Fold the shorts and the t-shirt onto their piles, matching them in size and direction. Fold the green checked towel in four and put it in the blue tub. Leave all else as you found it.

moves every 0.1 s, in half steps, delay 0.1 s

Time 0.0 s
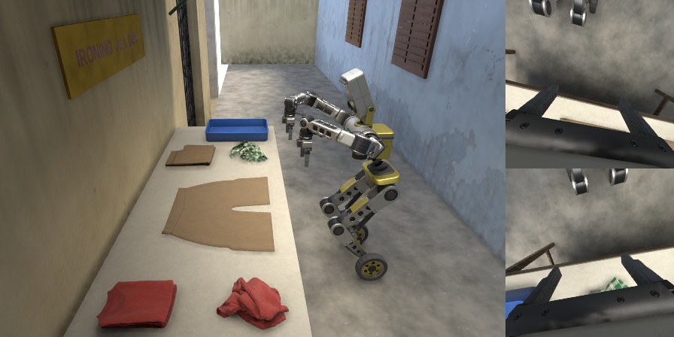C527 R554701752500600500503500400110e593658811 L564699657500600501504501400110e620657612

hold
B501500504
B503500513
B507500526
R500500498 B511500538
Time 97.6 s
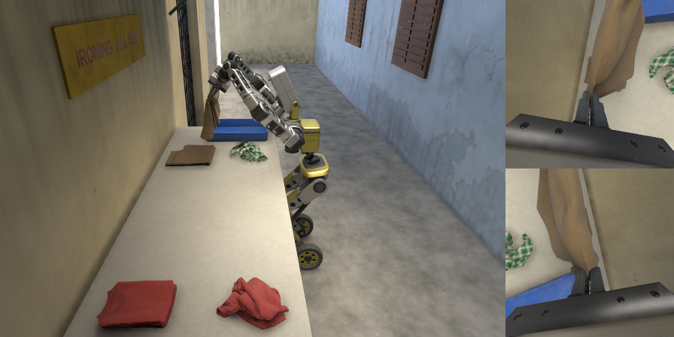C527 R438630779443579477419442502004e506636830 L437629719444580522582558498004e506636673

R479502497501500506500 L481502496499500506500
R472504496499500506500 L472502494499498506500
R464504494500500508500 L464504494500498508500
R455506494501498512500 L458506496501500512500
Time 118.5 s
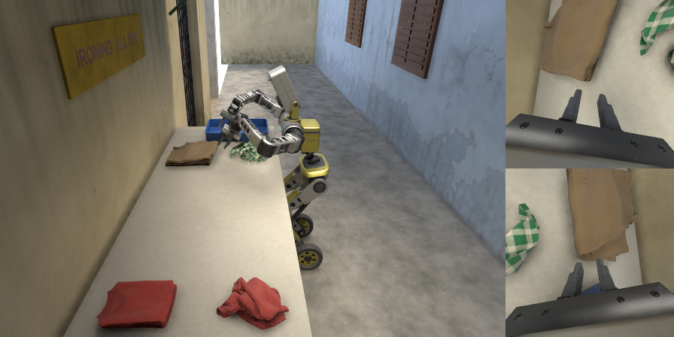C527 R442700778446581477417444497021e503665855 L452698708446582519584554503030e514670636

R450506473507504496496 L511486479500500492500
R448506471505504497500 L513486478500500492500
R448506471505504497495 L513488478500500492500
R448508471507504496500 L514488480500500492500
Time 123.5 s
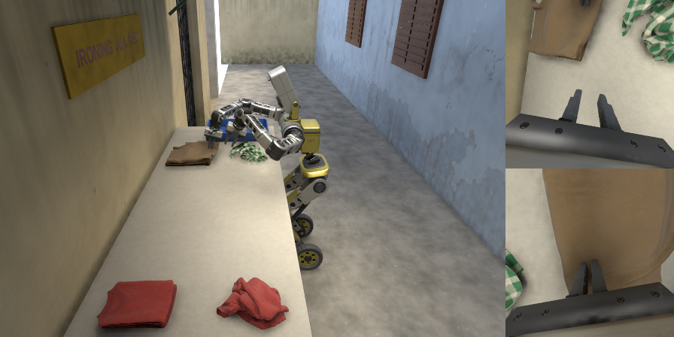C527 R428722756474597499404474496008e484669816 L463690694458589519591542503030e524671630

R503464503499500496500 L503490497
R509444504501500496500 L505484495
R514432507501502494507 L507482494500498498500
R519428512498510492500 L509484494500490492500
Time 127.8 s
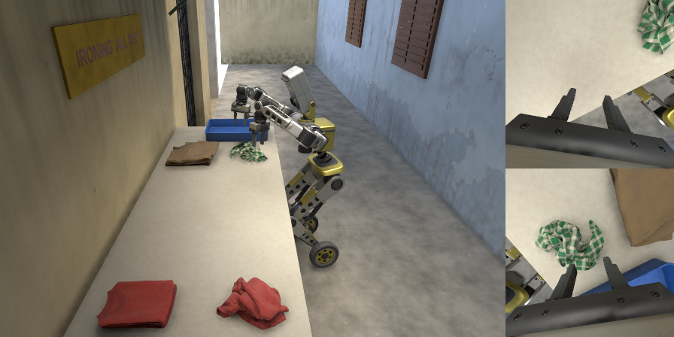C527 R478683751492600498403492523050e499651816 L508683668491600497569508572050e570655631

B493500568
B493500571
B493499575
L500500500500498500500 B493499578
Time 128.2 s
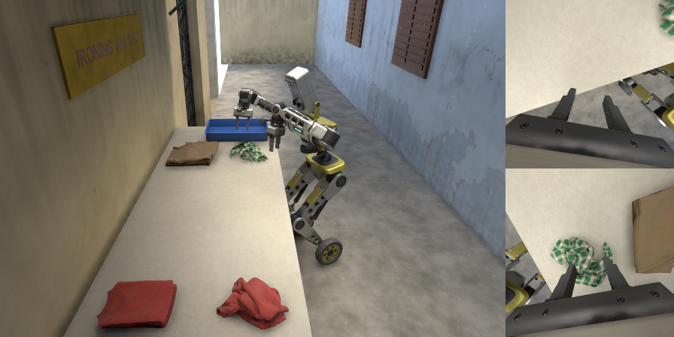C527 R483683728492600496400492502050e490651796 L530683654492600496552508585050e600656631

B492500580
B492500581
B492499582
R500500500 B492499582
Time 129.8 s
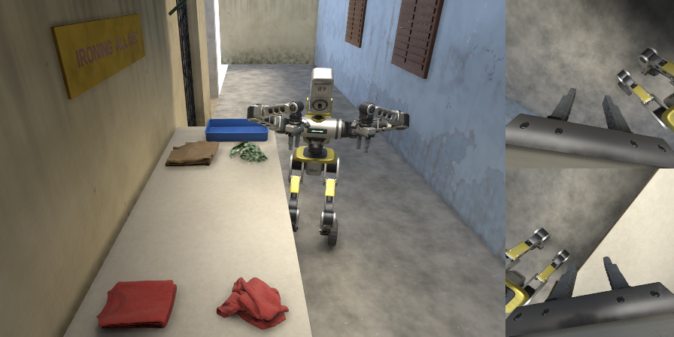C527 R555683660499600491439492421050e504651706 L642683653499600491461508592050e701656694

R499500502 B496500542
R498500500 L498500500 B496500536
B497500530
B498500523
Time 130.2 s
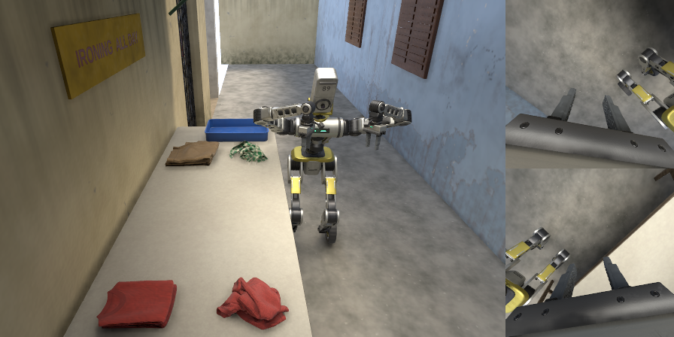C527 R568683657500600491449492414050e511651697 L655683661500600491450508586050e709656708

L500500498 B498500516
R498500500 L498500499500502500500 B499500510
hold
B503500501
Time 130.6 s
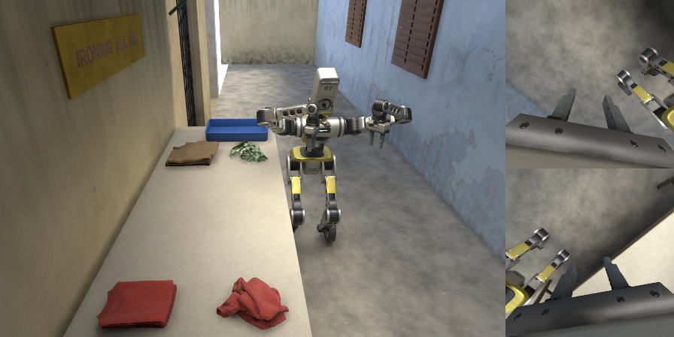C527 R573683656500600491453492412050e513651695 L660682665500600491447508585050e711656712

B509500500
B515500500
B520500500
B526500500
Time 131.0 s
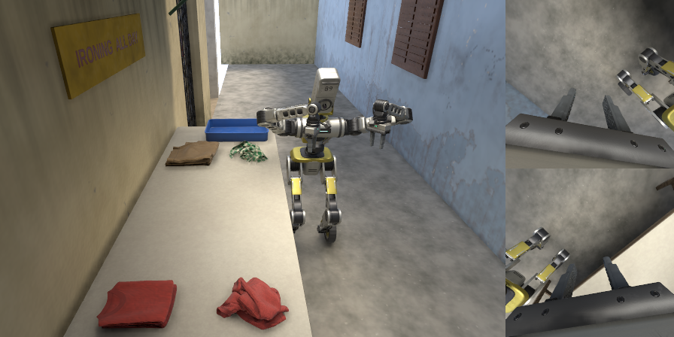C527 R573683653500600491453492412050e513651691 L660682661500600491447508585050e711656708

B531500500
B536500501
B541500501
B546500501
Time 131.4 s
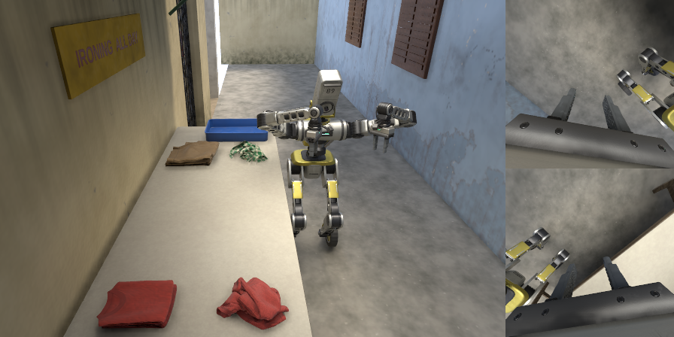C527 R573683640500600491453492412050e513651678 L660682648500600491447508585050e711656695

B550500501
B554500501
B558500500
B561500500
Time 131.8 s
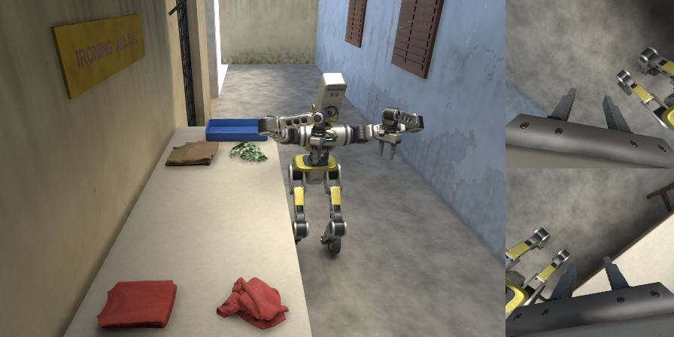C527 R573683618500600491454492412050e513651656 L660682626500600491447508584050e711656674

B564500501
B566500501
B568500501
B570500501
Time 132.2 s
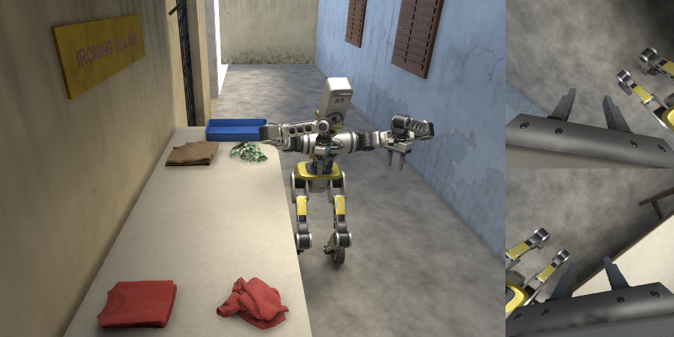C527 R574683585500600491454492412050e514651620 L661682594500600491447508584050e712656638

B572500501
B572500501
B572500501
L500500500 B572500501
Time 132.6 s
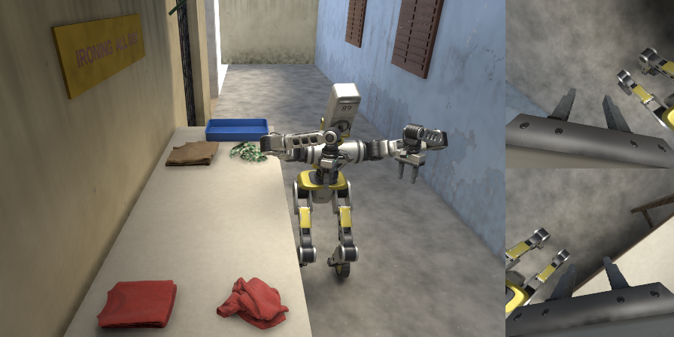C527 R575683553500600491454492412050e515651587 L662683562500600491446508584050e712656606

B572500501
B570500501
B569500501
B567500501
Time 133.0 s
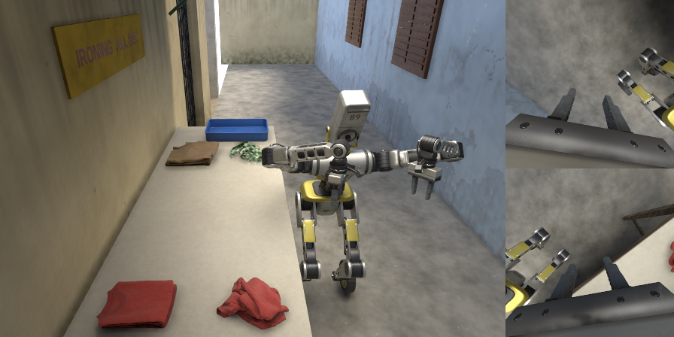C527 R575683525500600491454492411050e515651563 L662683534500600491446508584050e713656583

B564500501
B561500501
B558500501
B555500500
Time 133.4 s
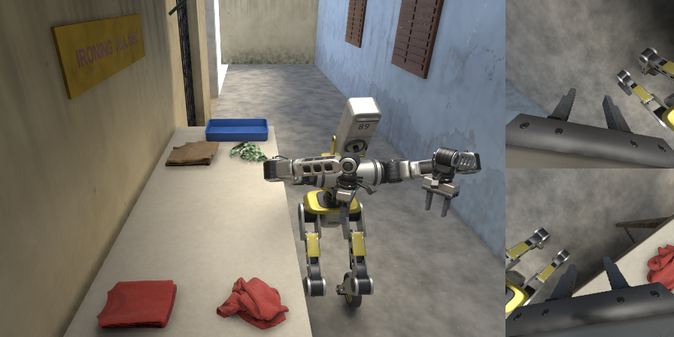C527 R576683493500600491455492411050e516651528 L663683503500600491446508584050e714656548

B551500500
B547500501
B542500501
B537500501
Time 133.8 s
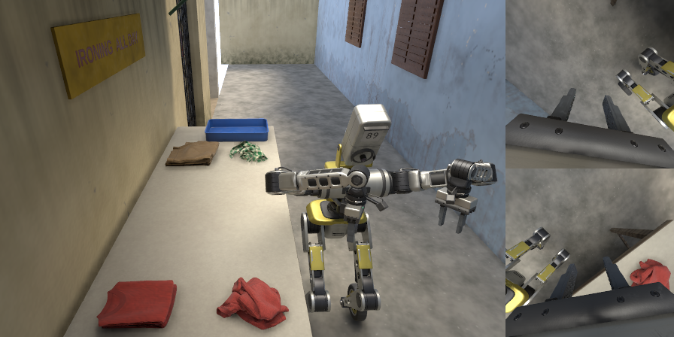C527 R577683471500600491455492411050e517651506 L664683480500600491446508584050e714656527

B532500500
B527500500
B522500500
B516500500
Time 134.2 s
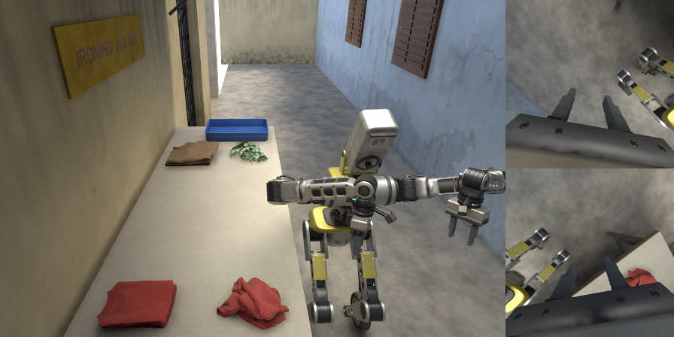C527 R577683457500600491455492411050e517651494 L664683467501600491446508584050e714656514

B510500500
hold
B501500498
B501500492
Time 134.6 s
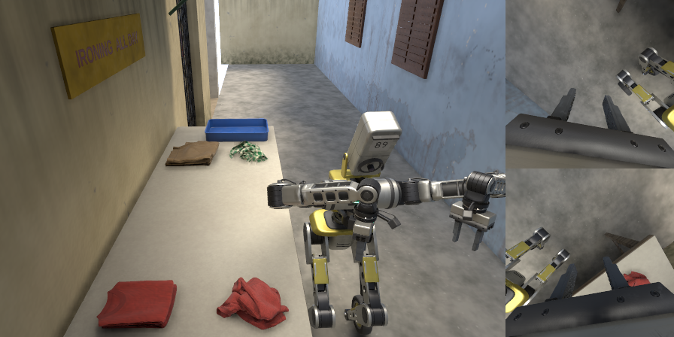C527 R577683454500600491455492411050e517651491 L664683463500600491446508584050e714656511

B501500485
B502500478
R498500500 B503500472
B503500466
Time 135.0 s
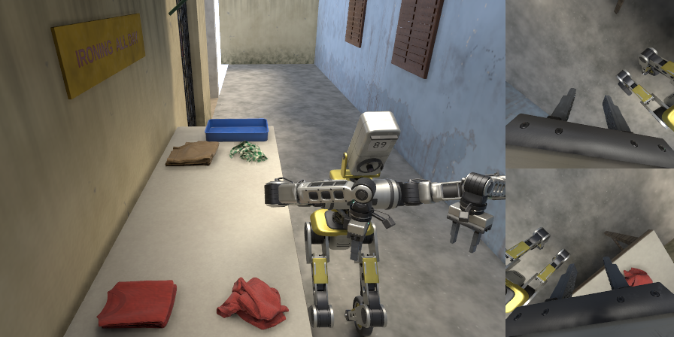C527 R572683455500600491450492414050e513651496 L659682460500600491450508586050e711656504

B504500459
L498500500 B504500453
L498500499 B505500448
R498500500 B505500443
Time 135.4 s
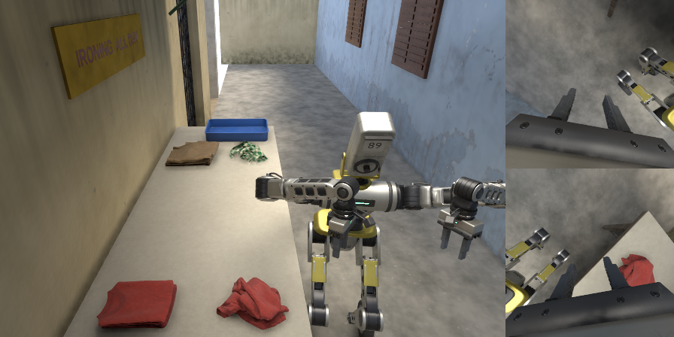C527 R558683458499600491439492421050e504651508 L645683451499600491462508592050e701655487

B505500438
B506500434
R500500502500502500500 B506499430
B507499427
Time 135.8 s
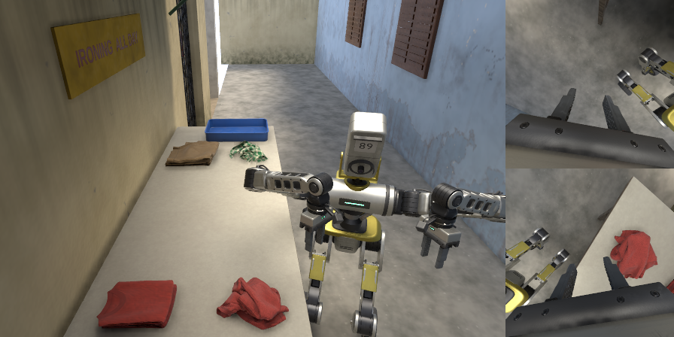C527 R540683465497600492427492432050e497651521 L625682444497600491478508597050e689655472

L498500500 B507500424
B507500421
R500500500 B507499419
B507499418
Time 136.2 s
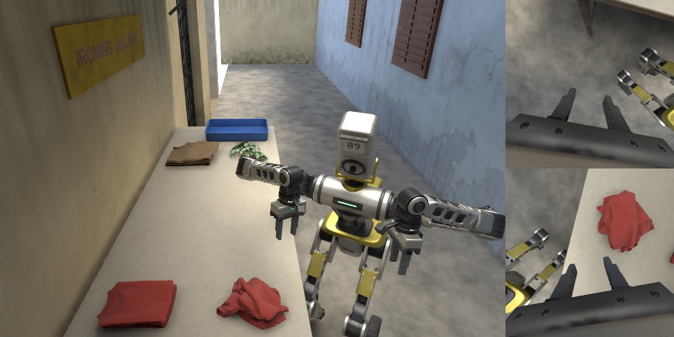C527 R519683480495600492413492452050e490651545 L597683439495600492501508600050e665655451

B507499418
B507500418
B507500418
B507500418
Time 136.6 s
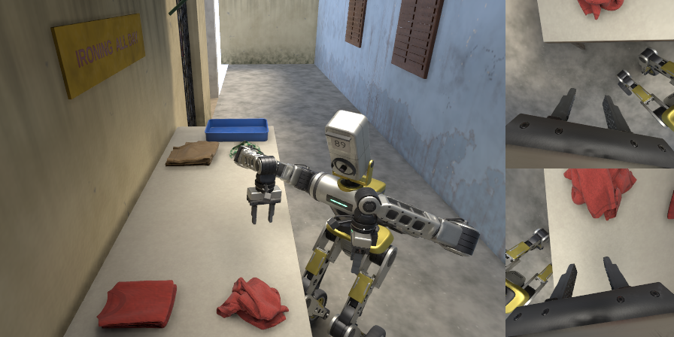C527 R499683504494600494403492479050e489651577 L561683443494600494530508595050e626655434

B507499420
B507499422
B507499424
B506500427
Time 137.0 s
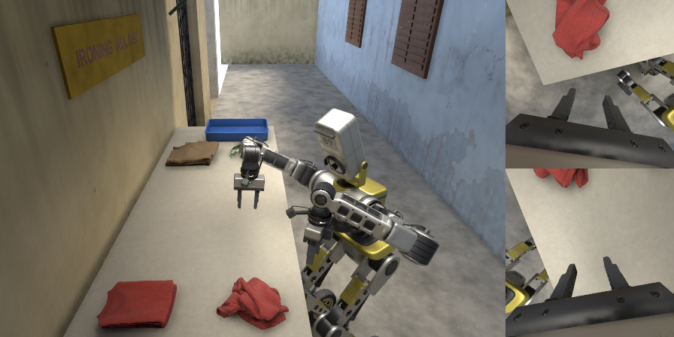C527 R487683528492600496400492503050e496651602 L533683454492600496552508585050e594655429

B506500431
B506500435
B506500440
B505500445
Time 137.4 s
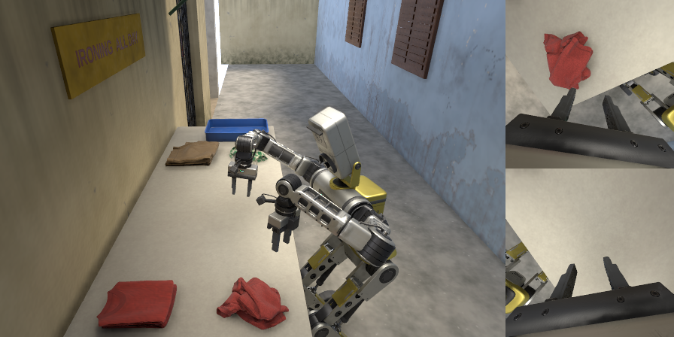C527 R482683551492600497403492524050e506651620 L511683468492600497569508572050e567655431

B504499450
R500500498 B504499455
L502500500 B503500461
L501500498 B503500467
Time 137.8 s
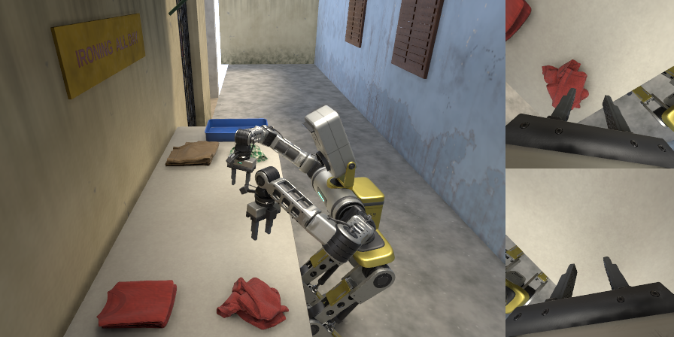C527 R481683567491600499408492538050e515651631 L498683482491600499579508561050e549655436

B502500473
R500500500 B502500480
R500500500500498500500 B501500487
R500500498 L501500498 B501500493
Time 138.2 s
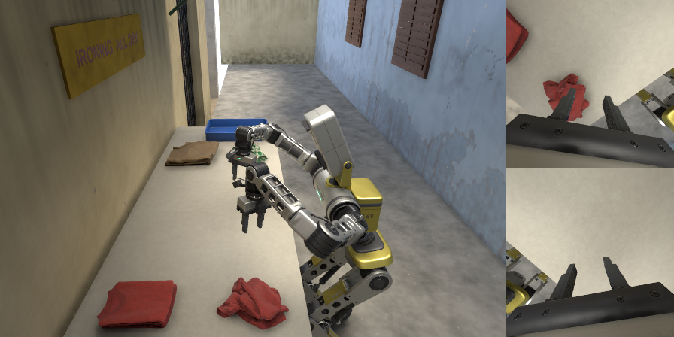C527 R482683575491600499411492545050e519651636 L493682488491600499583508555050e541655439

hold
hold
hold
hold
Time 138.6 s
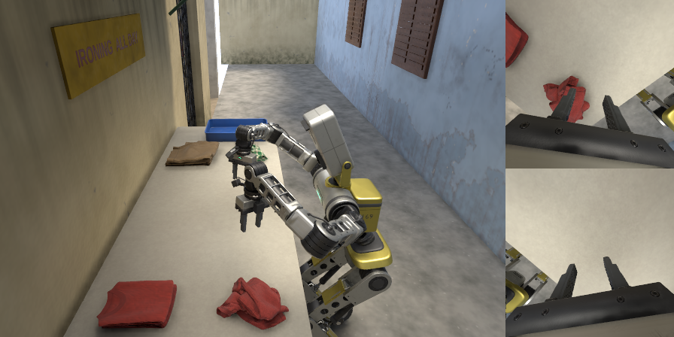C527 R482683576491600499411492545050e520651636 L492682489491600499584508554050e540656439

L500500498
L494504485500506498500e507498496
L489510470499512496500e514498490
L483520457499518496500e513508487
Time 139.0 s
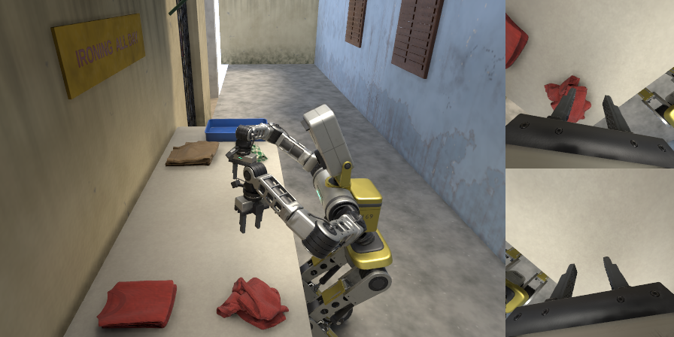C527 R482683576491600499411492545050e520651636 L491683486492600500586507550050e542655438

L479528445499524496493
L477540440501530494500
L477550438500532492500
L478558444498534492500
